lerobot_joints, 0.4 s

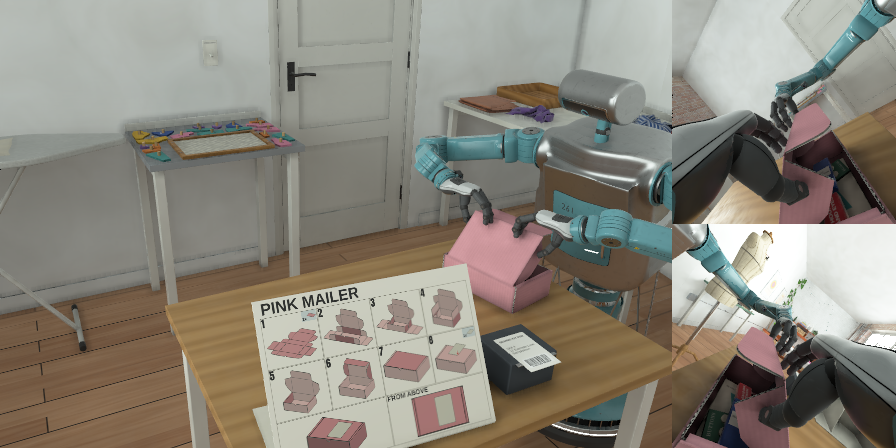R joints 93 52 -72 103 134 -47 -50, 522 -77 158, -1 54 -84, 12 84 54, 61, tips 15 9 124, 21 85 126, 4 86 125. L joints 88 56 -66 110 125 -42 -39, 513 84 158, 4 -54 -84, -20 82 -54, 57, tips 15 -10 125, 21 -83 125, 5 -82 125. Torso joints 148. Base. Camera 1690 902 801, -53 -74 -41, -82 58 1
{"right_j1.pos": 93.3, "right_j2.pos": 52.0, "right_j3.pos": -72.2, "right_j4.pos": 103.1, "right_j5.pos": 134.5, "right_j6.pos": -46.7, "right_j7.pos": -50.2, "right_grip.pos": 64, "right_thumb_x.pos": 15.4, "right_thumb_y.pos": 9.0, "right_thumb_z.pos": 124.2, "right_index_x.pos": 21.2, "right_index_y.pos": 85.1, "right_index_z.pos": 126.0, "right_middle_x.pos": 4.0, "right_middle_y.pos": 85.8, "right_middle_z.pos": 125.1, "left_j1.pos": 88.2, "left_j2.pos": 55.7, "left_j3.pos": -66.4, "left_j4.pos": 110.3, "left_j5.pos": 124.9, "left_j6.pos": -42.4, "left_j7.pos": -39.5, "left_grip.pos": 60, "left_thumb_x.pos": 15.4, "left_thumb_y.pos": -10.5, "left_thumb_z.pos": 124.6, "left_index_x.pos": 20.6, "left_index_y.pos": -83.4, "left_index_z.pos": 125.4, "left_middle_x.pos": 4.5, "left_middle_y.pos": -82.1, "left_middle_z.pos": 125.0, "t1.pos": 148.2, "forward.pos": 0.0, "left.pos": 0.0, "turn_left.pos": 0.0}

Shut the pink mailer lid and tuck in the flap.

{"right_j1.pos": 93.0, "right_j2.pos": 51.8, "right_j3.pos": -72.1, "right_j4.pos": 102.8, "right_j5.pos": 134.8, "right_j6.pos": -47.1, "right_j7.pos": -50.9, "right_grip.pos": 61, "right_thumb_x.pos": 15.3, "right_thumb_y.pos": 10.7, "right_thumb_z.pos": 124.3, "right_index_x.pos": 21.2, "right_index_y.pos": 84.1, "right_index_z.pos": 125.0, "right_middle_x.pos": 4.1, "right_middle_y.pos": 85.1, "right_middle_z.pos": 125.4, "left_j1.pos": 87.5, "left_j2.pos": 55.7, "left_j3.pos": -66.1, "left_j4.pos": 110.3, "left_j5.pos": 125.4, "left_j6.pos": -42.5, "left_j7.pos": -40.6, "left_grip.pos": 60, "left_thumb_x.pos": 14.4, "left_thumb_y.pos": -10.5, "left_thumb_z.pos": 124.6, "left_index_x.pos": 21.6, "left_index_y.pos": -83.6, "left_index_z.pos": 125.3, "left_middle_x.pos": 4.6, "left_middle_y.pos": -83.0, "left_middle_z.pos": 125.0, "t1.pos": 148.2, "forward.pos": 0.0, "left.pos": -0.1, "turn_left.pos": 0.0}
